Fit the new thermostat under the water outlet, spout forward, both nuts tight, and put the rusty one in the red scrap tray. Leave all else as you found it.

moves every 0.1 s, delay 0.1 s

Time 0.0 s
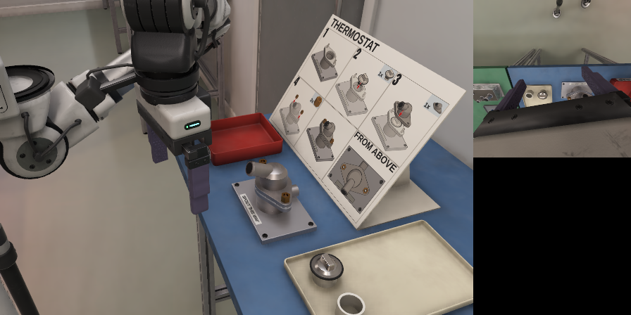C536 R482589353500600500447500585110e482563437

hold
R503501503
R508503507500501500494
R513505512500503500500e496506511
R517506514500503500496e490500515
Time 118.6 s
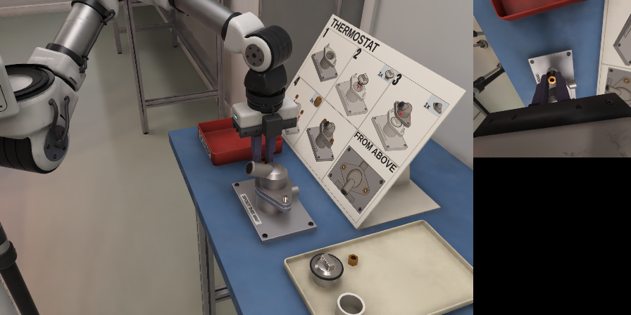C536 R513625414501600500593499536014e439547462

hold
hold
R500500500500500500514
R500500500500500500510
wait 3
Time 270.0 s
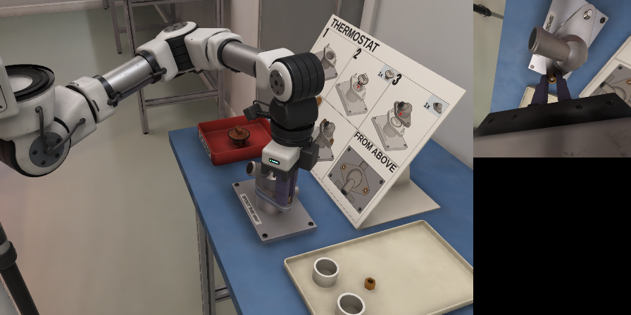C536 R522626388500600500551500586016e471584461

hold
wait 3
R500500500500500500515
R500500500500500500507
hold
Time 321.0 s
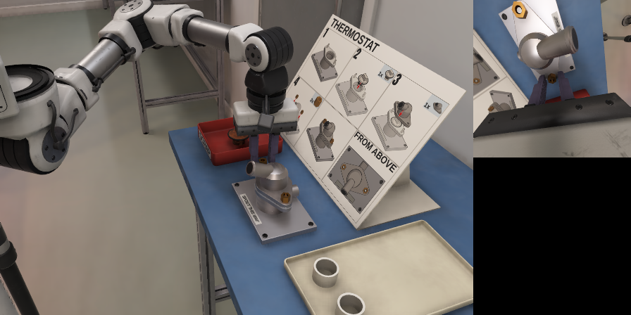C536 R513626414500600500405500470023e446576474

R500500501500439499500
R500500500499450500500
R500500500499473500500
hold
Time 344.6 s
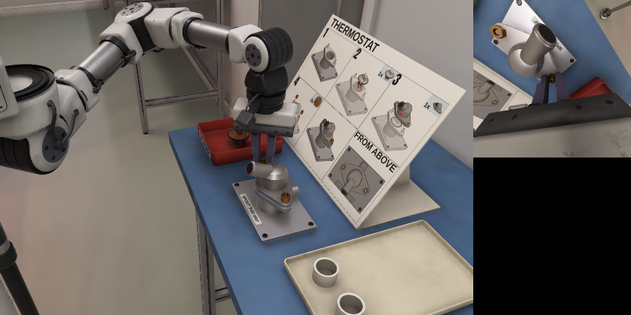C536 R513626414500600498406501535014e447581475

R500500500500541500500
R500500500500541500500
R500500500500541500500
R500500500500541500500
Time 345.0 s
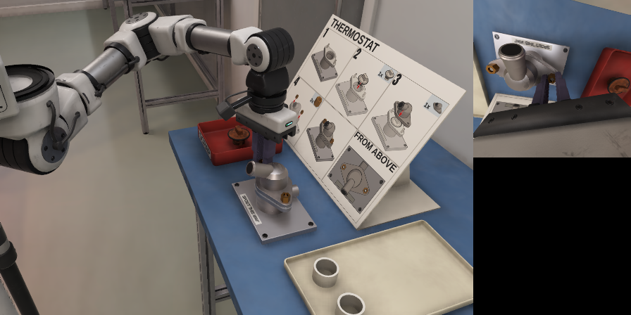C536 R513626414499600498436501577014e448584475

R500500500500541500500
R500500500500541499500
R500500500500541499500
R500500500500541500500
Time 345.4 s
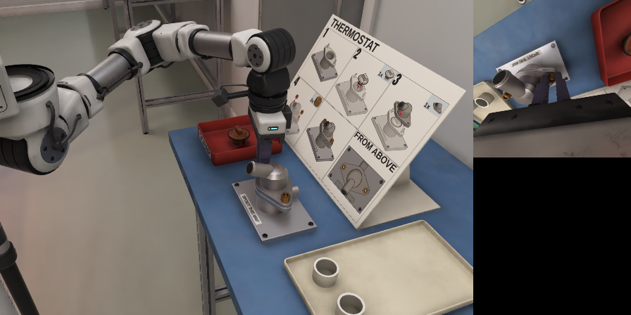C536 R513626414499600499491501600015e450589475

R500500500501534500500
R500500500500518500500
R500500500500505500494
hold
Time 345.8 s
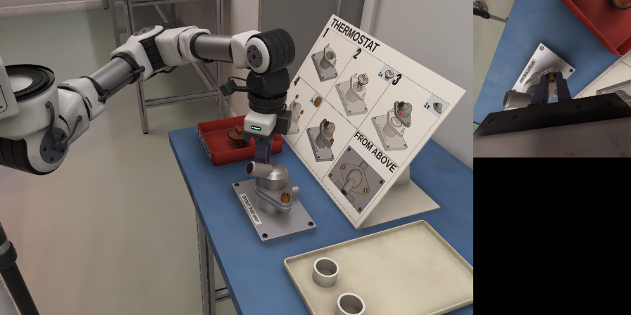C536 R513626414499600500535500594017e451591474

hold
hold
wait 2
R500500500500500500515
R500500500500500500507
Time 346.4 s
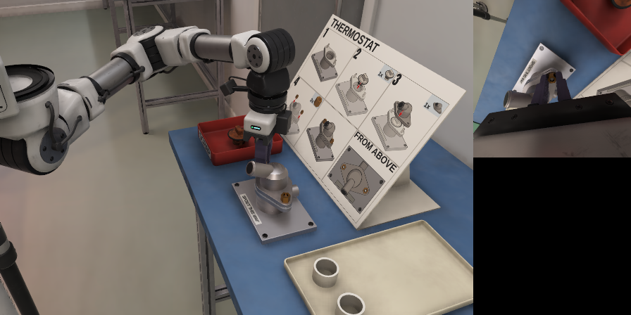C536 R513626414499600500535500594023e451591474

hold
R500500500500500500494
hold
hold
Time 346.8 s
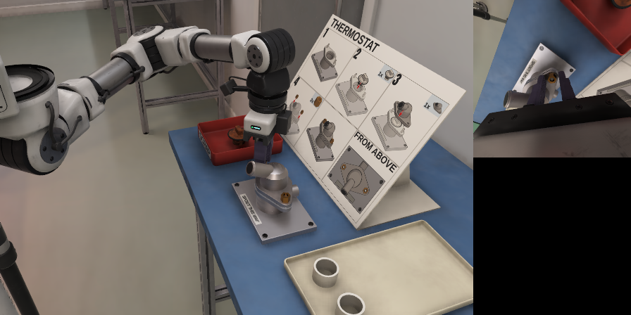C536 R513626414499600500535500594023e451591474

hold
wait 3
R500500500500489500500
R500500500500465500500
R500500500500446500500
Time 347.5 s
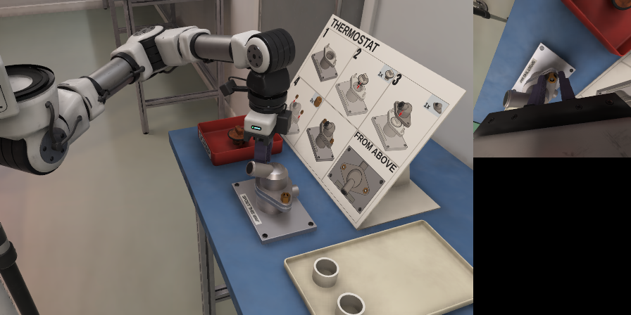C536 R513626414499600500530500595025e451591474

R500500500500440500500
R500500499500439500500
R499500500500439500500
R500500500500438500500
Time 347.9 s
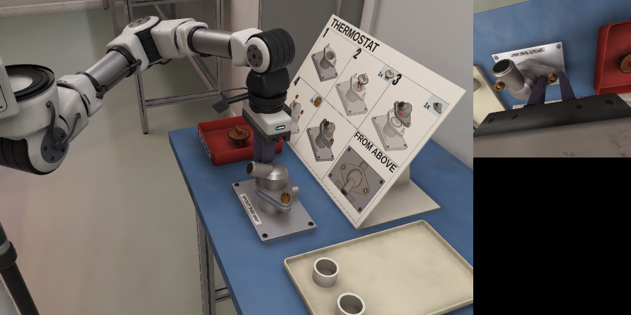C536 R513626413499600499450500587025e449585475

R500499500499438500500
R500500500499439500500
R500500500500439500500
R500500500500439500500
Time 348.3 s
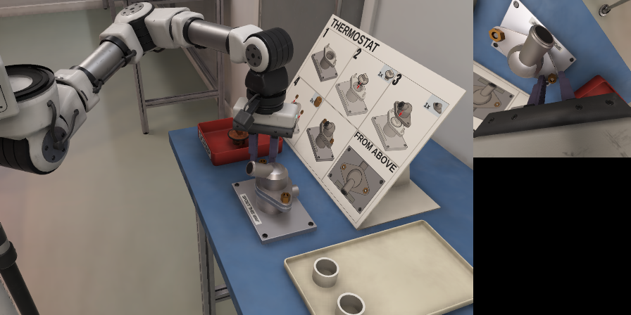C536 R513626414500600498401500515025e446578474

R500500500500439500500
R500500501500439500500
R501500501500438500500
R500500500500450500500
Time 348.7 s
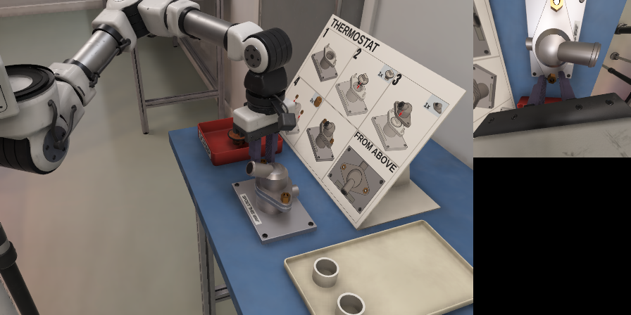C536 R513626414501600499427500432025e443569472

R500500500500473500500
hold
hold
hold
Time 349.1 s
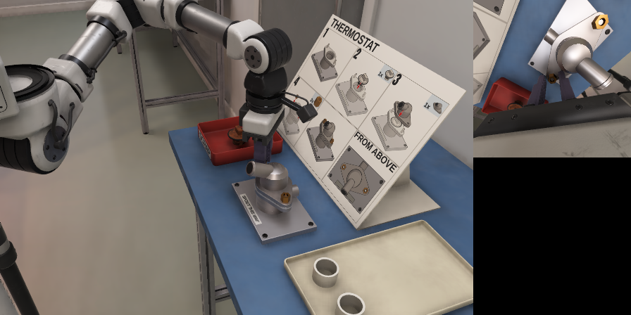C536 R513626414501600500465500406025e442564471

hold
R500499500500500500494
hold
R500500500
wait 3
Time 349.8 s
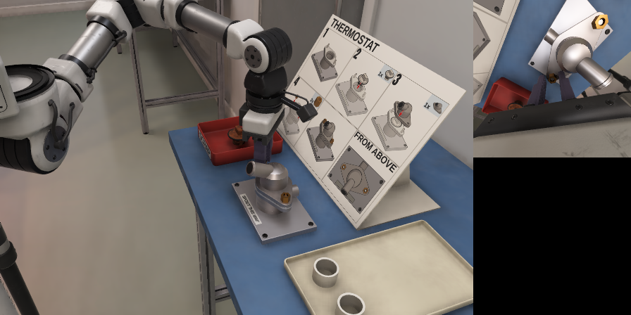C536 R513626414501600500465500406025e442564471

hold
hold
R500500500500500500494
hold
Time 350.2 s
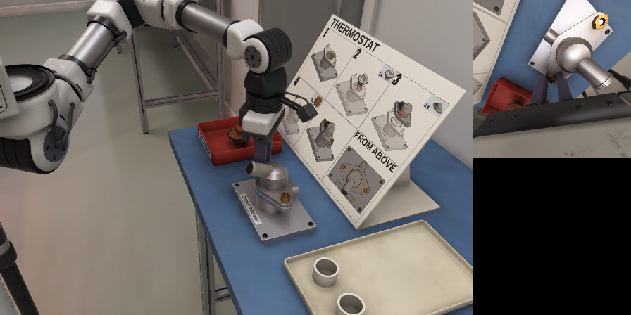C536 R513626414501600500465500406019e442564471

R500500500500500499494
hold
R500500500500500500500
hold
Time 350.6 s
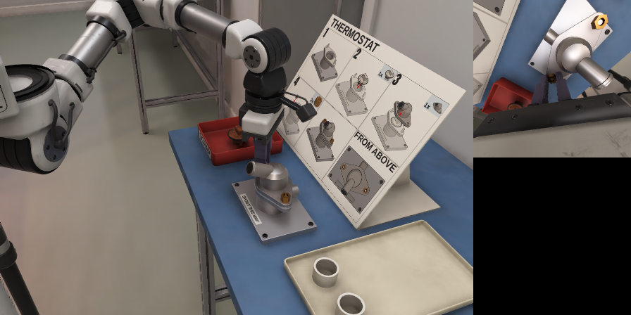C536 R513626414502600500465500406016e442564471

hold
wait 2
R500500500500508500500
R500500500500523500500
R500500500500536500500
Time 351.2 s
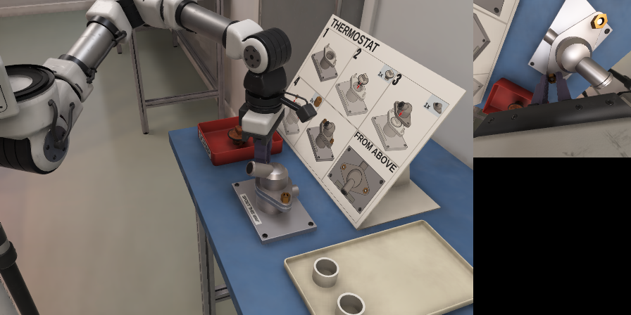C536 R513626414502600500457500410017e442565471

R500500500500541500500
R500500500500541500500
R500500500500540500504
R500500500500540500500
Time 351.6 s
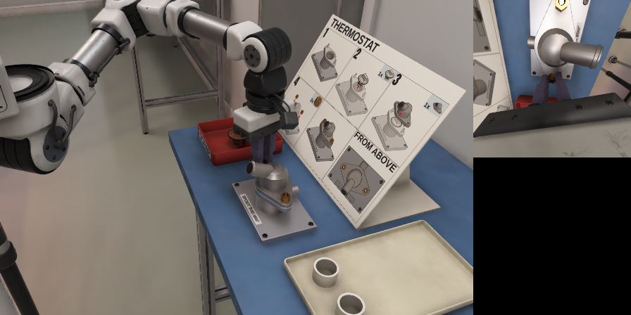C536 R513626414501600499418500442015e443570473

R500500500500495500500
R500500499500478500504
hold
R500500500500500500504
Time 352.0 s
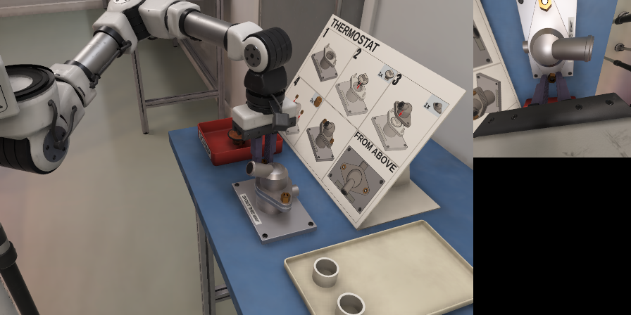C536 R513626414501600499413500450016e444571473

hold
R500500500500500500515
R500500500500500500509
hold
hold
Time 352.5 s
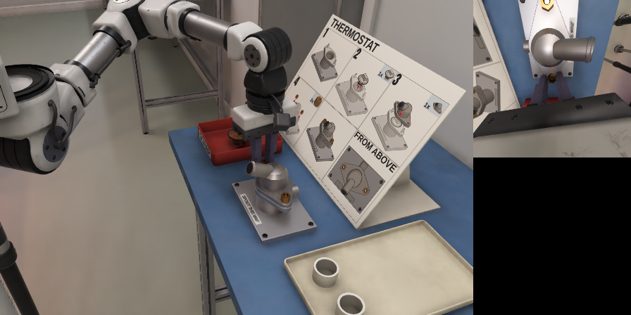C536 R513626414501600499413500450026e444571473

hold
hold
hold
hold
R500500500500491500500
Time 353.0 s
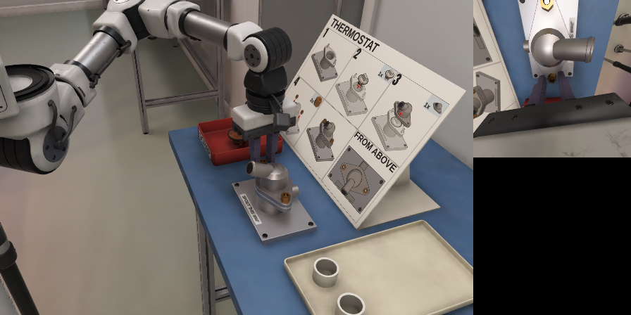C536 R513626414501600499413500450024e444571473

R500500500500473500500
R500500500500459500500
R500500500500453500500
R500500500500461500500
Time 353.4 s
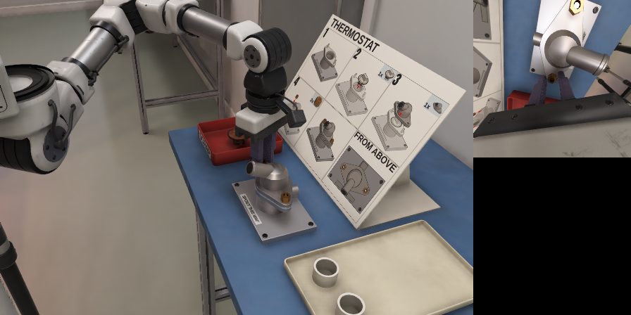C536 R513626414501600499442500419024e443568472

R501500500500479500500
hold
R500500500
hold
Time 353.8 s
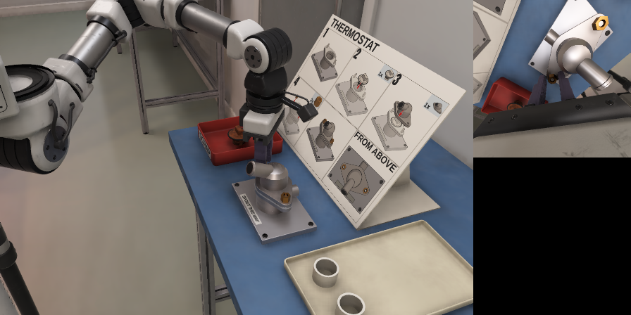C536 R513626414502600500466500406024e442563471

hold
hold
R500500500500500500476
hold
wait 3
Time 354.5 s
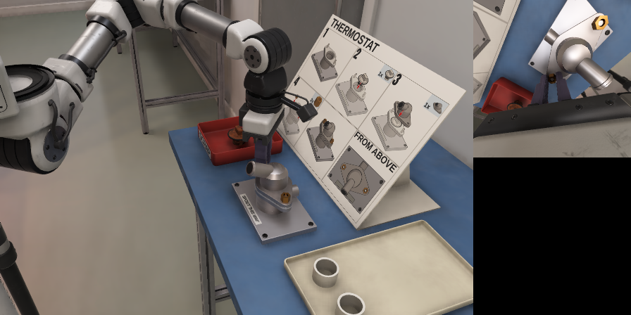C536 R513626414502600500466500406016e442564471

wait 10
R500500500500502500500
R500500500500506500500
R500500500500510500500
R500500500500512500500
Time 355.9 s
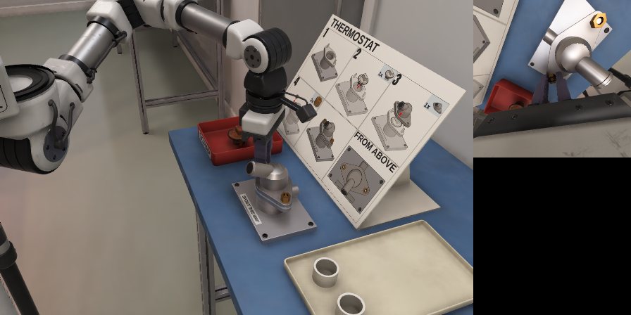C536 R513626414502600499461500408016e442564471

R500500500500512500500
R500500500500511500500
R500500500500511500500
R500500500500499500500
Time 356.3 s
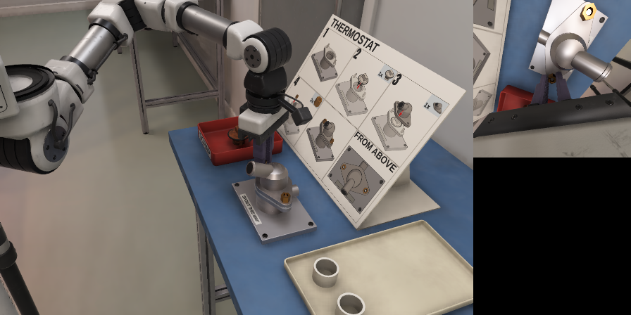C536 R513626414501600499446500416016e442566472

hold
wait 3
R500500500500499500514
R500500500500499500508
hold
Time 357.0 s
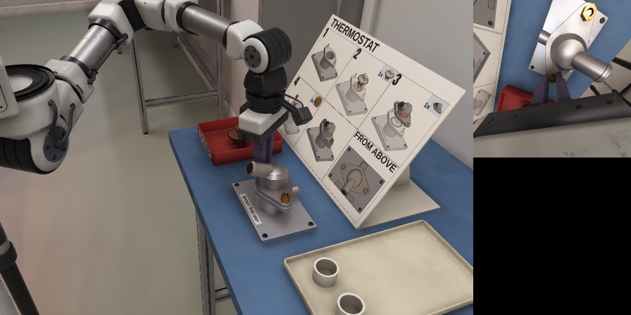C536 R513626414502600499449500414016e442566472

hold
hold
hold
hold
R500500500500503500500e502506502
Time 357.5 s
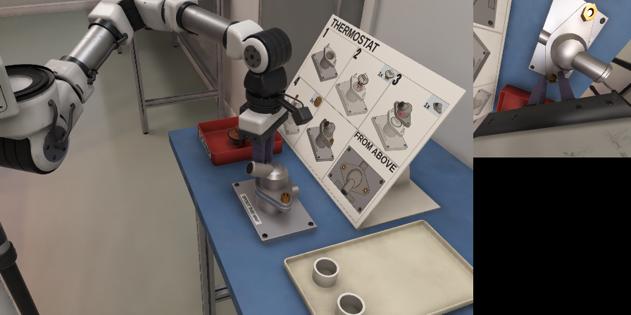C536 R513626414502600499449500414024e442566472

R500500500500505500500e503510503
R500500500500507500500e503509502
R500500500500508500497
R500500500500510500500
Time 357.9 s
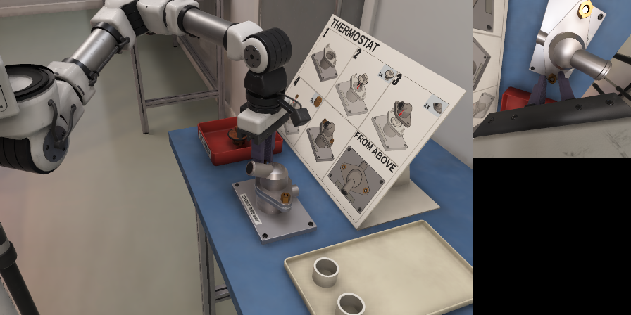C536 R513626414501600499442500418024e443569472

R500500500500510501500
R500500500500510501500
R500500500500509500500
R500500500501508500500
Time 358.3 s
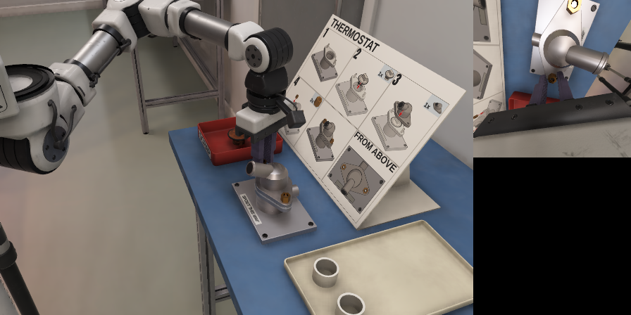C536 R513626414501600499431500427021e444570473

R500500500501506500500
hold
R500500500500501500500
hold
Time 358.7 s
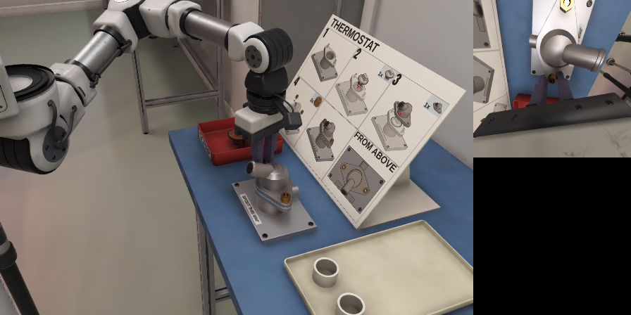C536 R513626414501600500426500433021e444571473

hold
R500500500500500500479
hold
hold
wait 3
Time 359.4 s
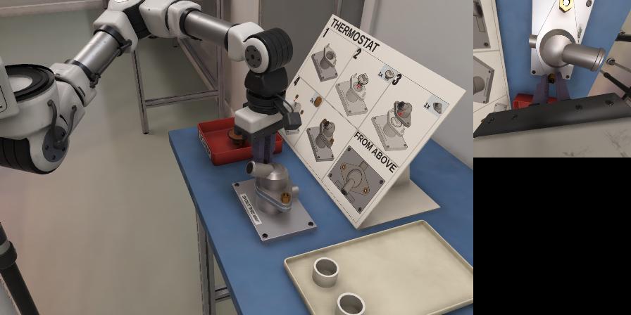C536 R513626414501600500426500433014e444571473

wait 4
R500501500500502500500
R500501500500503500500
R500500500500504500500
R500500500500504500500
R500500500500504500500
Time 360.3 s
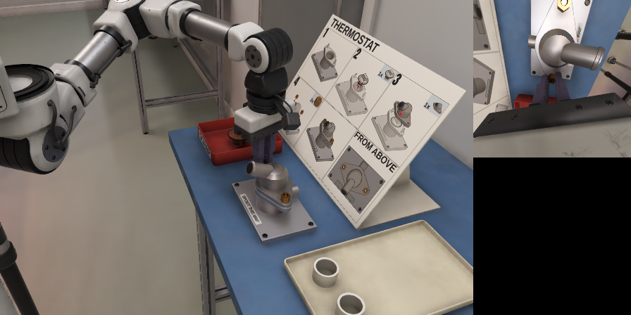C536 R513626414501600500423500436014e444571473

R500500500500503500500
hold
R500500500500502500500
hold
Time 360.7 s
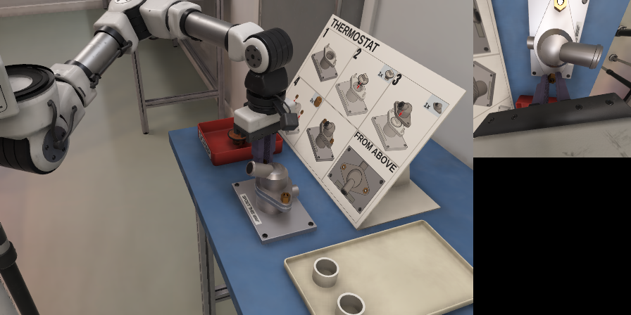C536 R513626414501600500422500438014e444571473

R500500500500502500500
R500500500500502500500
R500501500500502500500
R500501500500502500500
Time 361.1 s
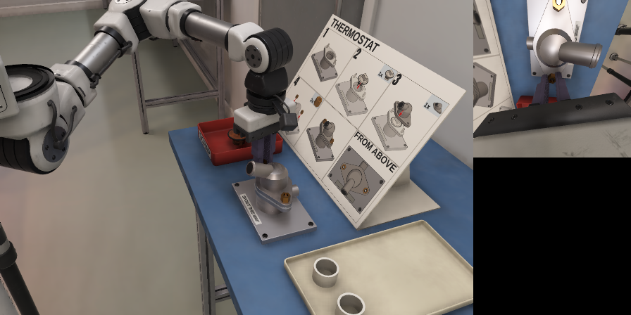C536 R513626414500600499421500439014e445572473

R500501500500502500500
R500501500500502500500
R500501500500503500500
hold
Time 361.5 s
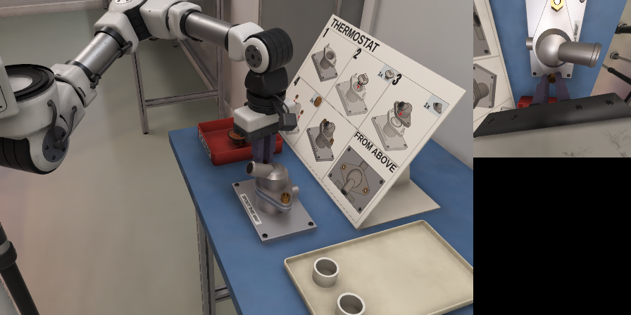C536 R513626414500600499420500441014e445572473

R500501500500502500500
R500501500500502500500
R500500500500502500500
R500500500500502500500
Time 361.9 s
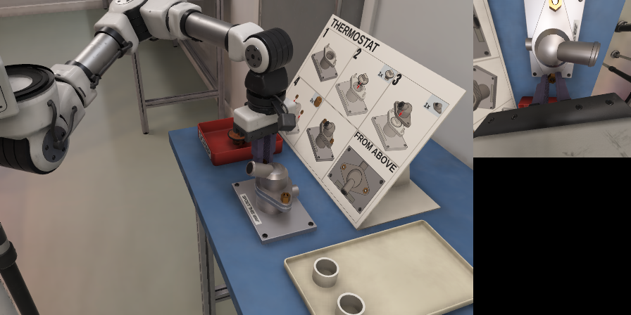C536 R513626414500600499418500442014e445572473

R500500500500502500500
R500500500500502500500
R500500500500502500500
R500500500500503500500
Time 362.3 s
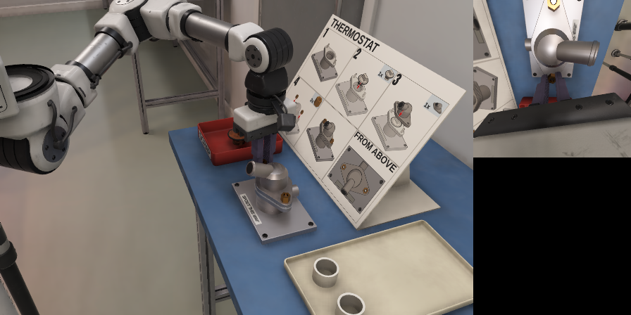C536 R513626414500600499417500444014e445572473

hold
R500500500500502500500
R500500500500502500500
R500500500500502500500
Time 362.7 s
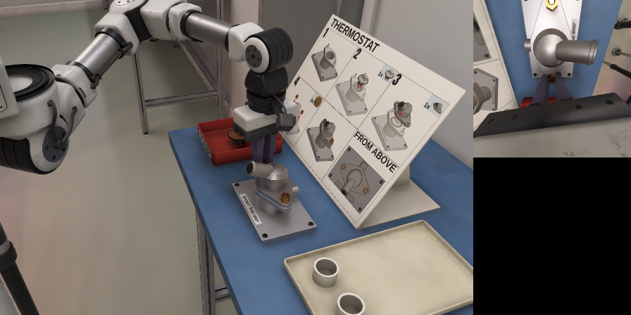C536 R513626414500600499416500446014e445573473

R500500500500500500500
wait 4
R500500500500500500514
R500500500500500500510
hold
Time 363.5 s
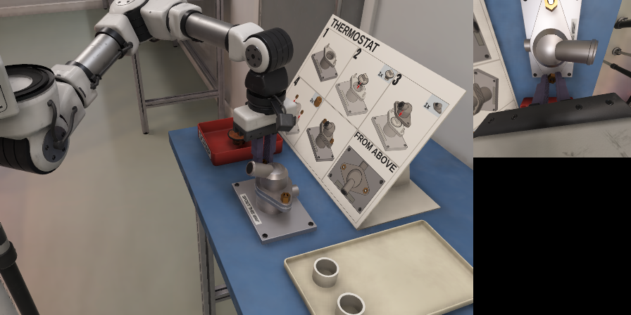C536 R513626414500600499416500446014e445573473

hold
hold
hold
hold
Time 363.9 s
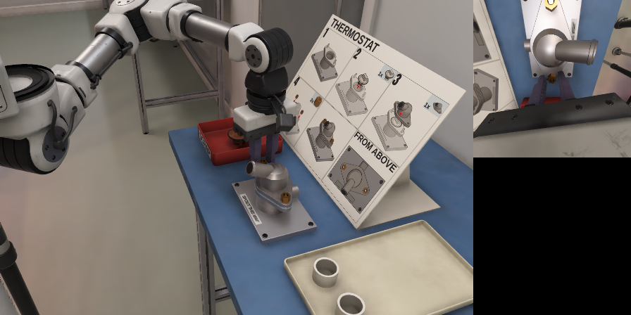C536 R513626414500600499416500446024e445573473

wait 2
R500495500
R500489500
R500485501
R500483501
R500480500
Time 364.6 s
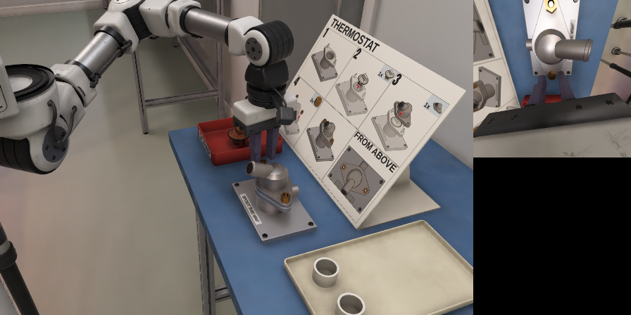C536 R513622414500600499416500446024e444571473

R500477499500500500508
R499476499
R497475500500500500522
R495475500
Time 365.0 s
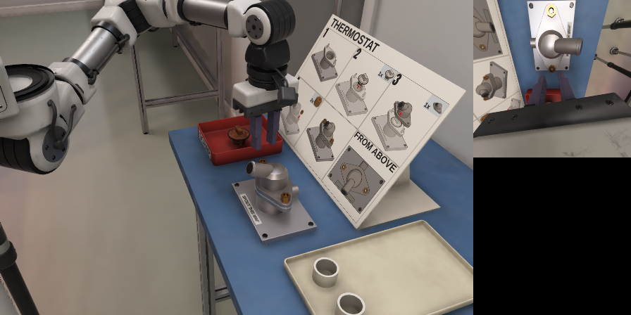C536 R513613414500600499416500446024e444567471

R493475499500500500526
R492476499
R491478498500500500513
R489480498
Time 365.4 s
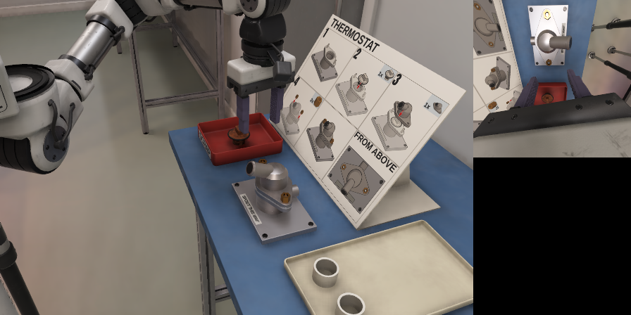C536 R510602413501600499416500446058e442562470

R487482497500500500511
R486485497
R486487497500500501508
R487489497
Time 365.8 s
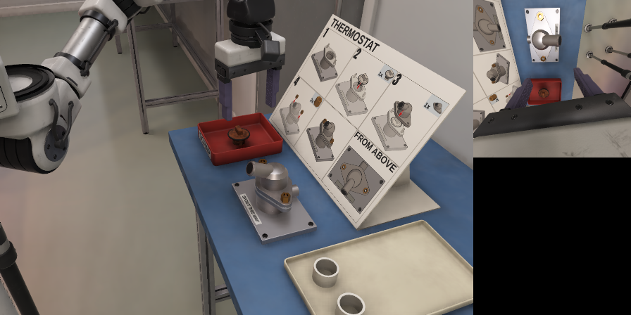C536 R505595412501600499416500446082e438559470

R489492497
R494495498
hold
R500500500
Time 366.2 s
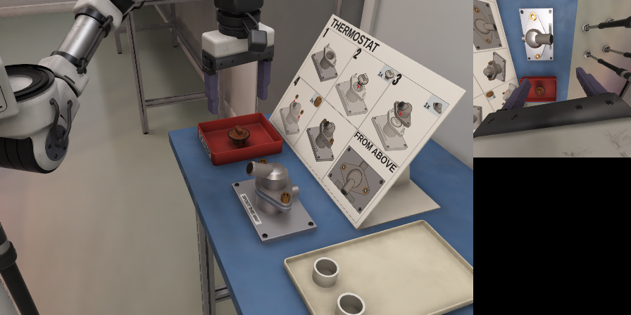C536 R501591411500600499416500446090e436557470

hold
hold
hold
hold
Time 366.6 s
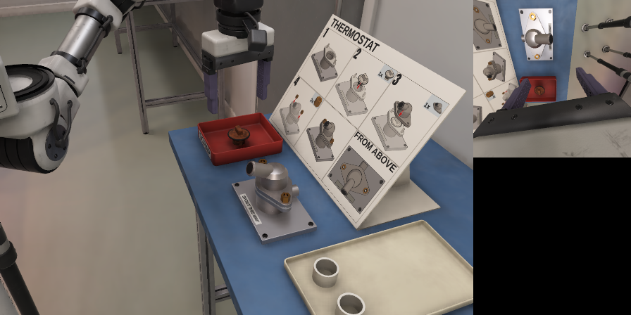C536 R500591411500600499416500446090e436557470

hold
hold
hold
hold
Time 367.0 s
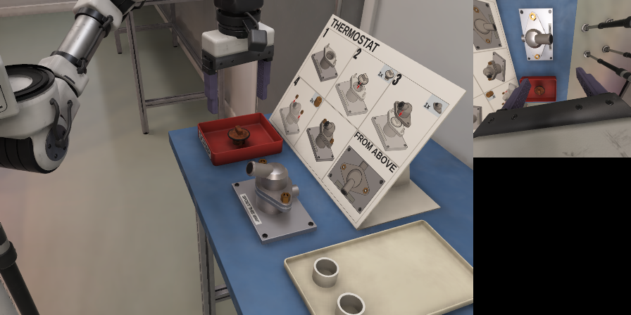C536 R501591411500600499416499446090e436557470

done
